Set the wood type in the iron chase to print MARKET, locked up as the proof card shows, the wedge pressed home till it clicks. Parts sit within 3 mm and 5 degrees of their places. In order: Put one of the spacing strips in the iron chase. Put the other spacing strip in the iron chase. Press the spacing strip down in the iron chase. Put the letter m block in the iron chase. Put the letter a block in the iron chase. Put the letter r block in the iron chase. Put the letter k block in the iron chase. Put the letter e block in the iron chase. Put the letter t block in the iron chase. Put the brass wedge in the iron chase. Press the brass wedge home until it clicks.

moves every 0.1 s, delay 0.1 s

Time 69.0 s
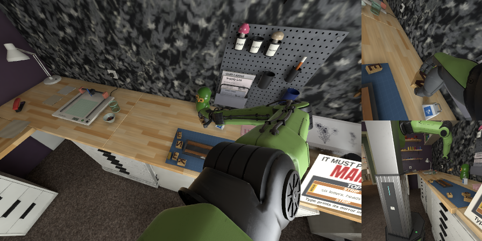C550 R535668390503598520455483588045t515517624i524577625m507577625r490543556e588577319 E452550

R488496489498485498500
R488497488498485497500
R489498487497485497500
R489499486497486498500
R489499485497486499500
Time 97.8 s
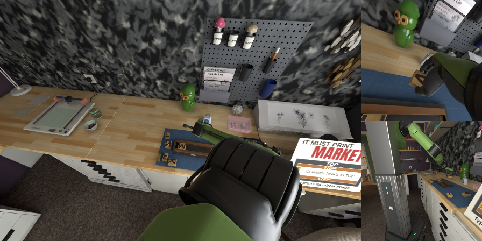C550 R527684383491599512537492593039t514519624i523573625m506573625r490543556e575613302 E452550

R497492491502482497500
R496492491502482497500
R496492491502482497500i501493498
R497492491502482498500
R496493490502482498500
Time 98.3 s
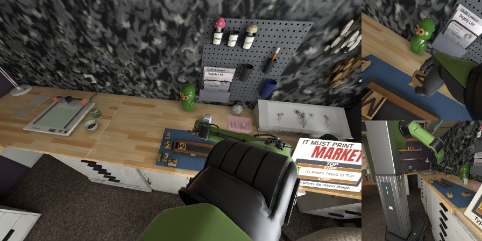C550 R524679378492599513500487599039t514519624i525573625m507573625r490543556e584604303 E452550

R495492490501482497500
R496492491502482497500
R497492493502481497500
R498493493501482497500
R497493492501482497500
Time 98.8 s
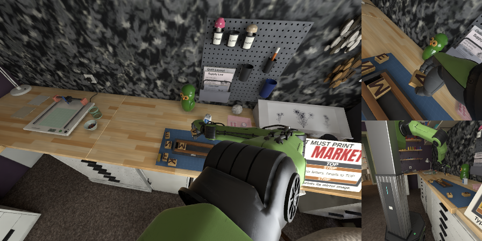C550 R522676373493599514470485594039t514519624i525573625m507573625r490543556e589593307 E452550

R497493492501482497500
R497493493501482497500
R498493494500482497500
R498494494500482497500
R498494493500482497500
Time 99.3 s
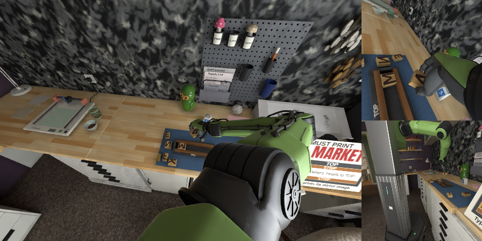C550 R521673368494599512439487578039t514519624i525573625m507573625r490543556e591581314 E452550

R498494492499482497500
R498495492499481497500
R498495493499481497500
R498494493499482497500
R497494492498482497500
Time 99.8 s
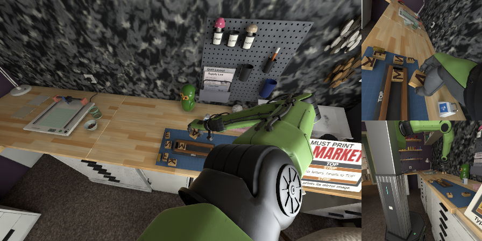C550 R521670363496599510416492553039t514519624i525573625m507573625r490543556e588570322 E452550

R497494492497482497500
R497494492497482497500t502515497i499493499
R497494491497483497500
R498495490497483497500
R498496492497486498500
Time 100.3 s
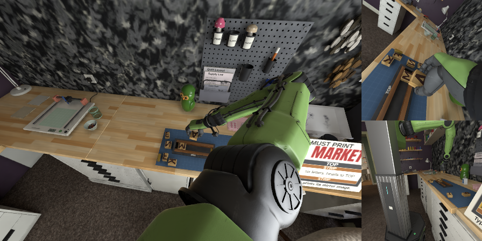C550 R520667358499600504403498523039t515519624i525573625m507573625r490543556e581560331 E452550

R498497494497490498500
R499498496498494499500
hold
hold
hold
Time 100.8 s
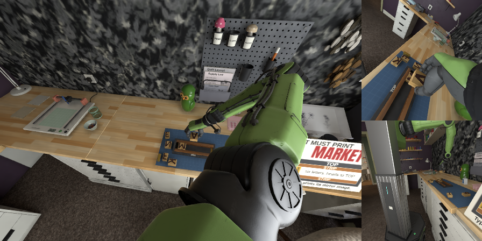C550 R520666356500600501401500513039t515519624i525573625m507573625r490543556e578557334 E452550

R500500500
R500502500
R500507500e500507500
R500513500e500513500
R500520500e500519500
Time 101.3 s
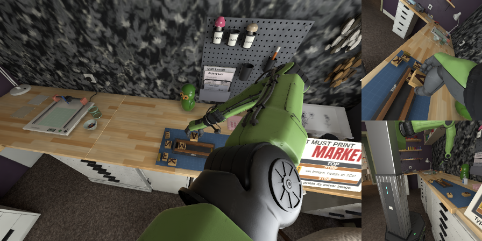C550 R520666356500600501401500514039t515519624i525573625m507573625r490543556e578556334 E452550

R499526500e501523499
R499529500e502525498
R499528501e502524499
R498526501e500522500
R497525502e500522500
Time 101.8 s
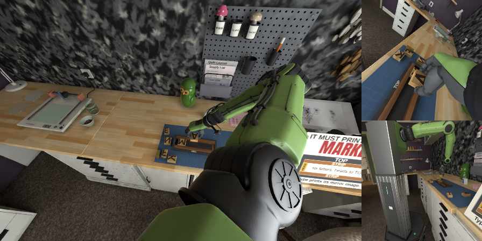C550 R521667356501600502401500514039t515519624i525573625m507573625r490543556e578557333 E452550

R497526502e500522500
R498526502e500522500
R498526501e500523500
R498525501e500522500
R498521501e498521502
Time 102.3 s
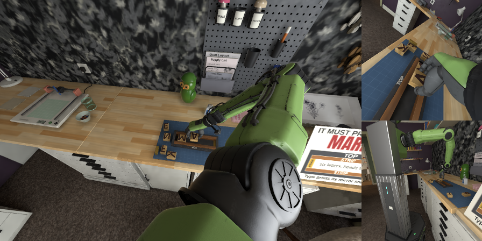C550 R520667356501600502401500514039t515519624i525573625m507573625r490543556e578557333 E452550

R499514501e498514502
hold
hold
R500499502500501500500
R500499504501502500500
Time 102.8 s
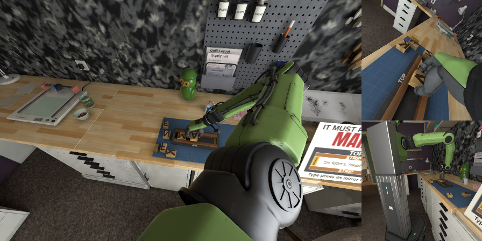C550 R520666356500600501401500514039t515519624i525573625m507573625r490543556e578557334 E452550

R500499504
hold
hold
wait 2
R500501500
hold
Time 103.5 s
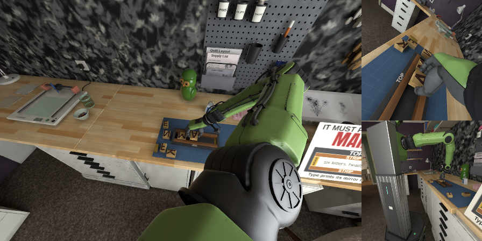C550 R520666357500600502401500515039t515519624i525573625m507573625r490543556e578557333 E452550

R500502500
R500503500
R500504500
R500504500
R500504500
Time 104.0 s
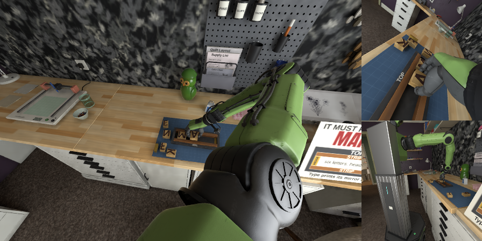C550 R520666357500600502401500515039t515519624i525573625m507573625r490543556e578557333 E452550

R500504499
R499505499e499504501
R499505500e499505501
R500505500e499504501
R500504500e499504500
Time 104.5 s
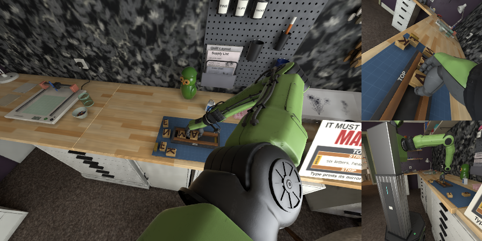C550 R520666357501600502401500515039t515519624i525573625m507573625r490543556e578557334 E452550

R500503500e499503500
R500503500e499503500
R500502500e499502500
R500502500e499502500
hold
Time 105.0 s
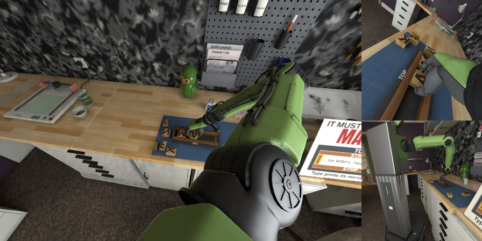C550 R520666357501600502401500515039t515519624i525573625m507573625r490543556e578557334 E452550

hold
hold
Rt501510499i499495500m500495499
Rt500502500i500499500m500499500
Rt500499500i500501500m500501500
Rt500498500i500503500m500502500
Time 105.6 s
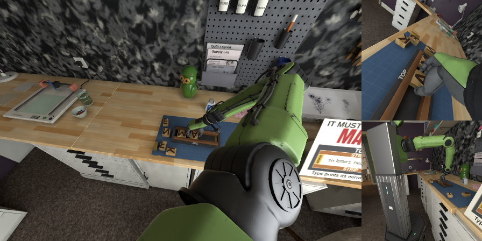C550 R520666357501600502401500515041t515518624i525574625m507574625r490543556e578557334 E452550

Rt500497500i500504500m500503500
Rm500503500
Rt500499500i500501500
hold
hold
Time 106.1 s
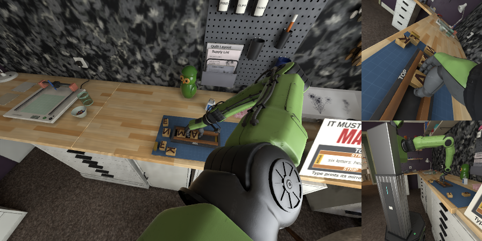C550 R520666357501600502401500515047t515515624i525577625m507577625r490543556e578557334 E452550

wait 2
R500496499e499495501
R500489499e499489501
R500482499m500501500r500499503e499481500
R500476499i500501500r500497506e499478501
R500471500i499501500r500497507e497475502
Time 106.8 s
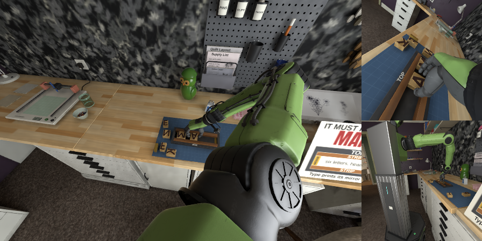C550 R520666357500600502401500515048t515515624i525577625m507578626r490542559e578557334 E452550

R500470500r500499506e497475502
R501473499r500500504e499477501
R502474498r500500503e499477501
R502473498e499477501
R502474498e499477500
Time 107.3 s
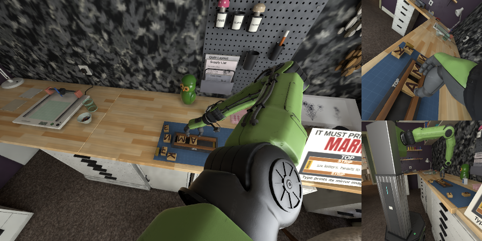C550 R520665358500600501401500515048t515515624i524578625m507578626r490540566e577556334 E452550

R502473498e499477500
R502473498e499477501
R502473498e499477501
R502475498e500478500
R502479498e501479499
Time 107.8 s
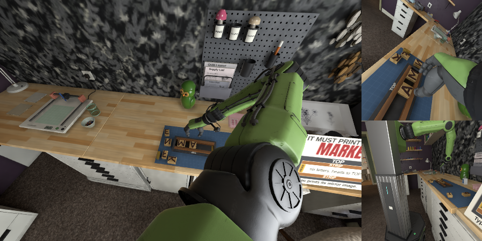C550 R520666358500600501401500515048t515515624i524578625m507578626r490540566e577556334 E452550

R501486498e502485499
R500494499
hold
hold
hold
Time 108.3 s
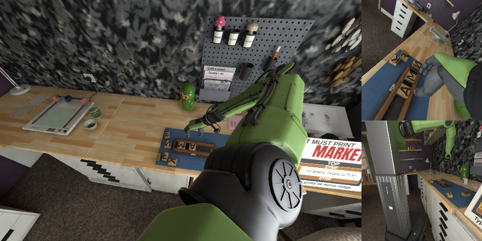C550 R520666357500600502401500515048t515515624i524578625m507578626r490540566e578557333 E452550

hold
R501501501500504500500t500497500i500503500m499503500
R502502503501508501500
R503504505502512502500m500502500
R505506506503516502500
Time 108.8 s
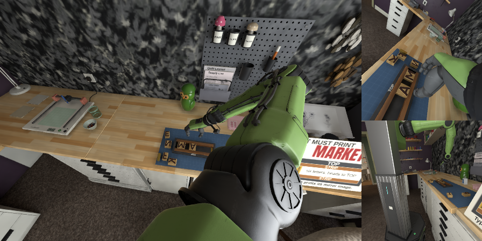C550 R521667359499600503403499526053t515513624i524581625m506581626r490540566e581559331 E452550

R505507506503517503500
R505507506503518503500
R504506506502518503500
R504506506502518502500
R503506506502517502500
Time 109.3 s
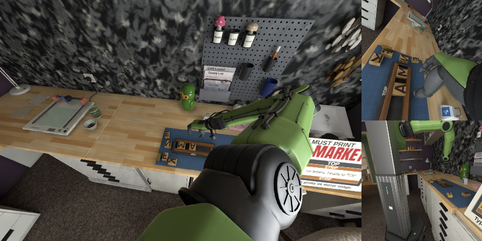C550 R523671364497600508419492558054t515512624i524581625m507581626r490540566e588570322 E452550

R503507506501518503500
R503507506501518503500
R503507506501518503500
R504507507501518503500
R504507508501518502500
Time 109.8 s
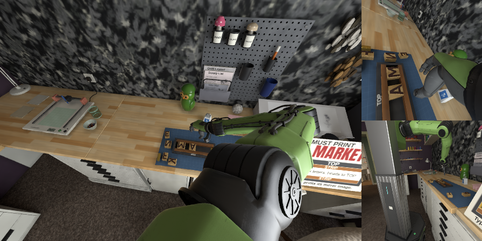C550 R524675368494599511440488579054t515512624i524581625m507581626r490540566e591581313 E452550

R504508508500518502500
R503508507500517503500
R504508508500517502500
R505508508500518502500
R504508509499518502500
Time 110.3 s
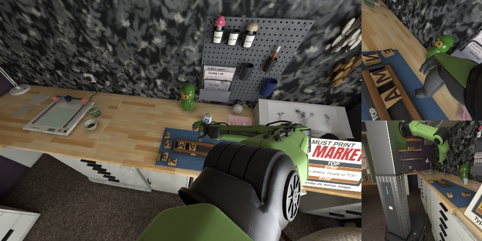C550 R526679373494599512470486594054t515512624i524581625m507581626r490540566e590593306 E452550

R503508509499518502500
R503507509499518502500
R504506509499518502500
R505507510499518501500
R506507510499518501500
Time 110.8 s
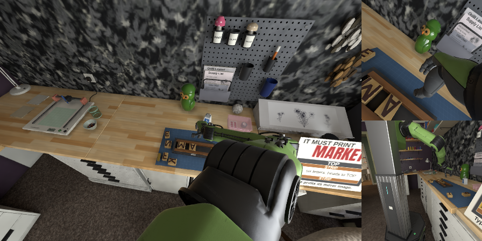C550 R529683378495599512503488599054t515512624i524581625m507581626r490540566e584604302 E452550

R505506510499518501500
R505505510499517501500
R505506509499517501500
R504505509498518501500
R504505508498518501500
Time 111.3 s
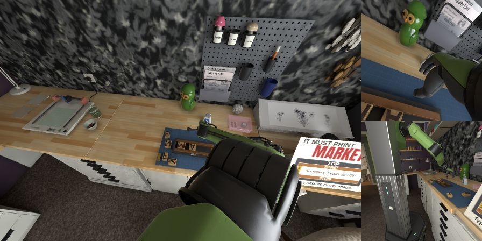C550 R532686384496599511535491593054t515512624i524581625m507581626r490540566e575612303 E452550

R505505508498518501500
R506504508498518501500
R505504507498518500500
R504503506498518500500
R503503506498518500500
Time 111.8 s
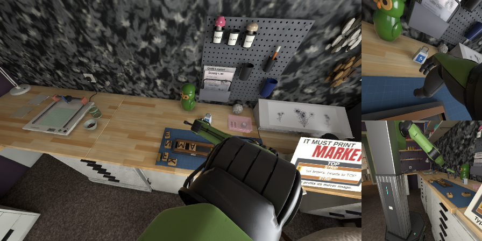C550 R535689388498600508564495577054t515512624i524581625m507581626r490540566e564618306 E452550

R502502505498518500500
R501501504497517500500
R500500502497517500500
R500499501497518500500
R498499500496518499500
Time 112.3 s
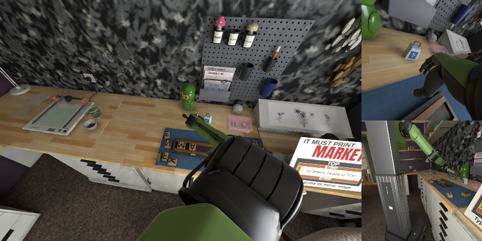C550 R536690390499600504586499552054t515512624i524581625m507581626r490540566e553620311 E452550

R497498499496517499500
R497498498497514499500
R497498498498510500500
R498499499499505500500
hold
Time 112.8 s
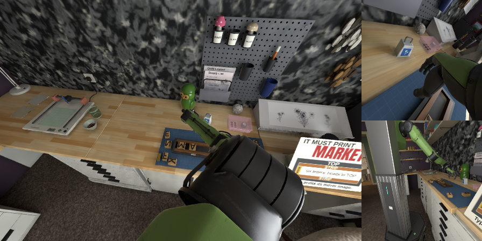C550 R535690390500600499595501532054t515512624i524581625m507581626r490540566e545619315 E452550

hold
R500499500
B500500493
B500500480
R501500499 B500500464
B500500451
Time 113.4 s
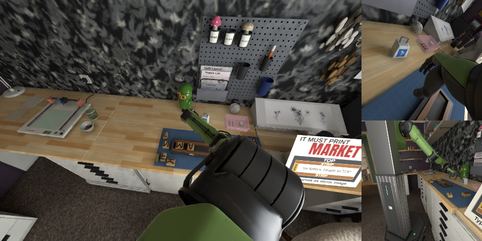C550 R536690390500600499595500532054t515512624i524581625m507581626r490540566e545619315 E452550

R502500500 B500500441
R501500500 B500500433
B500500427
R500500499500501500500 B500500425
B500500426
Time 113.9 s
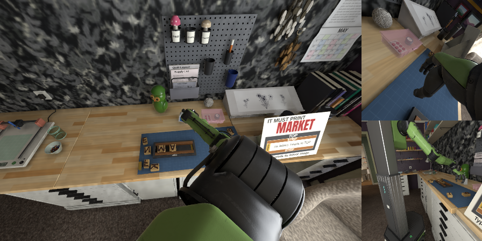C550 R536690390500600499595500531054t515512624i524581625m507581626r490540566e545619315 E452550

R500500500500500500500 B500500431
B500500439
R499499500 B500500448
B500500460
B500500474
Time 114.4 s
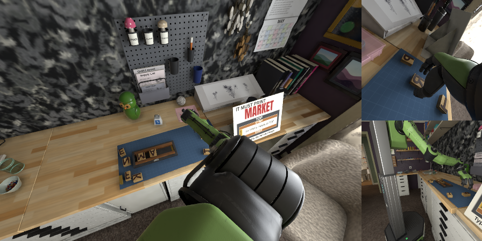C550 R536690390500600498595500531054t515512624i524581625m507581626r490540566e544619316 E452550

R499500500 B500500489
R498499500
hold
hold
hold
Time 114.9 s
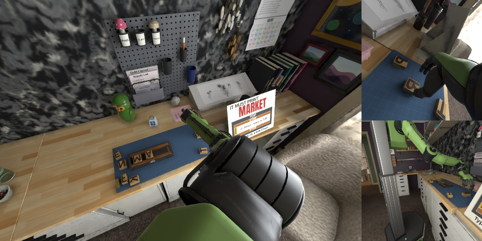C550 R535690390500600498595500531054t515512624i524581625m507581626r490540566e545619316 E452550

R500500500500500500500
R500503500e500504500
R499508500e500509500
R500511500e500511500
R500507500e500507500
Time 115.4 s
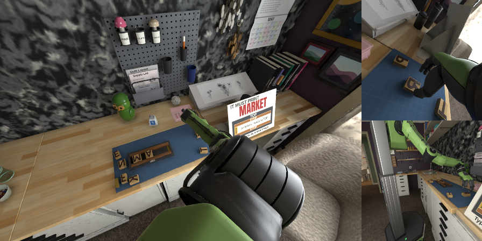C550 R535690390500600498595500531054t515512624i524581625m507581626r490540566e545619316 E452550

hold
hold
R498498500500499500500
R496497500
hold
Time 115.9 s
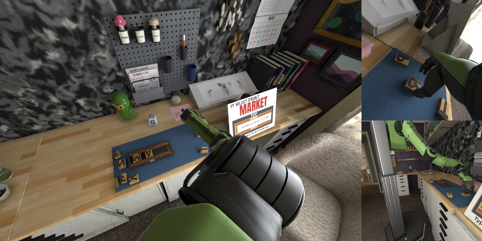C550 R535689390500600498595501532054t515512624i524581625m507581626r490540566e544619316 E452550

hold
hold
R500502500
R499509500e500509500
R499517500e501519500
R499522500e501524500
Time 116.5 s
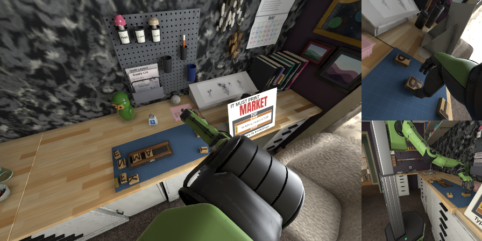C550 R534689390500600498595501532054t515512624i524581625m507581626r490540566e544621316 E452550

R500521501e500522500
R500517500e500517500
R500508500
hold
hold
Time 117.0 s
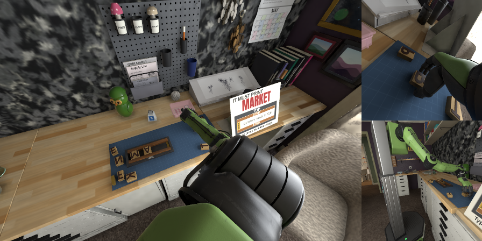C550 R534689390500600498595501532054t515512624i524581625m507581626r490540566e544619316 E452550

hold
hold
Rt500506500i500495500m500495500
hold
Ri500495500m500495500
Rt500504500i500495500m500495500
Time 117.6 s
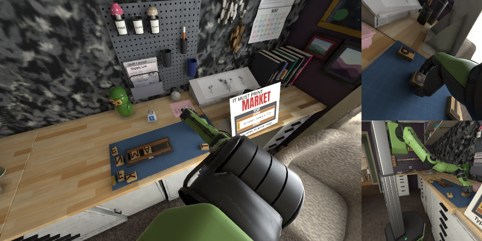C550 R534689390500600498595501532044t515518624i524576625m507576625r490540566e544619316 E452550

Rt500504500i500495500m500495500
Rt500504500i500495500m500495500
Rt500504500i500495500m500495500
Rt500501500i500499500m500499500
Rt500506499i500498499m500498499r500500499
R499500500t501512498i499496499m500495498r500500497
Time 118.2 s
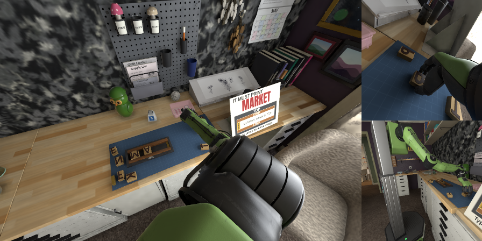C550 R534689390500600498595501532036t515520625i524571626m507571626r490540566e544619316 E452550

Rt501515497i499493499m499493498
Rm499493498r500500497
Rt501515497i499492499m499492498r500500497
hold
Ri500492498r500500497
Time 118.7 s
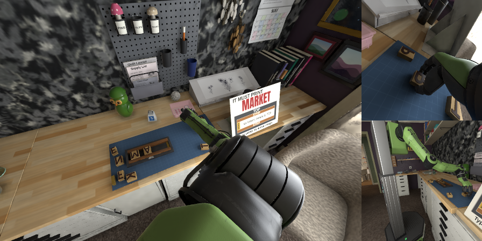C550 R534689390500600498595501532033t515522624i523570626m506570625r490540561e544619316 E452550

hold
Rr500501497
R500499500
R500494500e501495500
R500487500r500501499e501487500
R500480499e501481500
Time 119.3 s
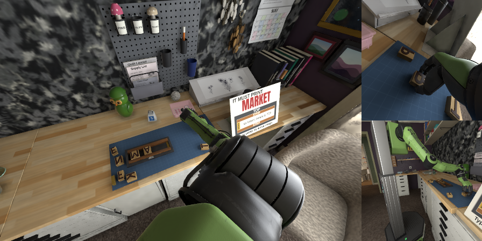C550 R534688390500600498595501532033t515522625i524570625m506570626r490541557e544618316 E452550

R500475499e502478500
R500474499r500501499e502478500
R500475500e501477500
R500477500e500478500
R500477500e500478500
